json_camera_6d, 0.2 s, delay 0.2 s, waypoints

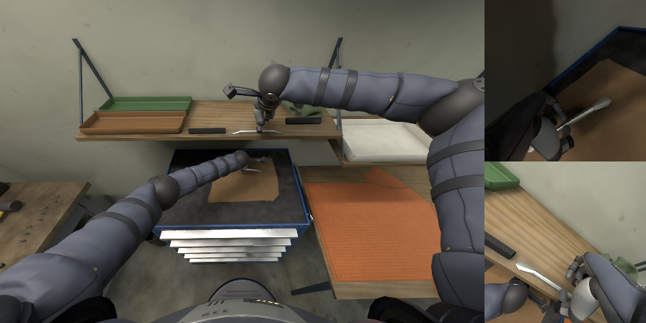R 57 -120 567, 1 66 75, 0 -75 66, 11, tips 18 28 106, 18 65 108, 6 44 74, -10 41 66, -22 39 59. L 6 42 858, 0 66 75, 0 75 -66, 2, tips 17 -33 107, 19 -55 108, 7 -44 65, -10 -42 58, -22 -41 52. Base. Head 0 49. Camera 1649, 0 -66 -75
{"right": {"position": [0.057, -0.120, 0.567], "rotation": [-1.000, 0.006, 0.003, -0.003, -0.748, 0.663], "gripper": 0.011, "thumb": [0.018, 0.028, 0.106], "index": [0.018, 0.065, 0.108], "middle": [0.006, 0.044, 0.074], "ring": [-0.010, 0.041, 0.066], "little": [-0.022, 0.039, 0.059]}, "left": {"position": [0.006, 0.042, 0.858], "rotation": [1.000, 0.000, 0.005, 0.003, 0.751, -0.660], "gripper": 0.002, "thumb": [0.017, -0.033, 0.107], "index": [0.019, -0.055, 0.108], "middle": [0.007, -0.044, 0.065], "ring": [-0.010, -0.042, 0.058], "little": [-0.022, -0.041, 0.052]}, "base": [0.000, 0.000, 0.000], "head": [0.001, 0.849]}

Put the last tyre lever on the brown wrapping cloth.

{"right": {"position": [0.057, -0.119, 0.567], "rotation": [-1.000, 0.010, -0.001, -0.008, -0.748, 0.663], "gripper": 0.011, "thumb": [0.018, 0.028, 0.107], "index": [0.018, 0.066, 0.108], "middle": [0.006, 0.043, 0.075], "ring": [-0.010, 0.040, 0.067], "little": [-0.021, 0.039, 0.059]}, "left": {"position": [0.007, 0.042, 0.858], "rotation": [1.000, 0.000, 0.006, 0.003, 0.752, -0.660], "gripper": 0.000, "thumb": [0.017, -0.034, 0.106], "index": [0.020, -0.051, 0.105], "middle": [0.007, -0.044, 0.065], "ring": [-0.011, -0.042, 0.057], "little": [-0.021, -0.041, 0.052]}, "base": [0.000, 0.000, 0.000], "head": [0.001, 0.848]}
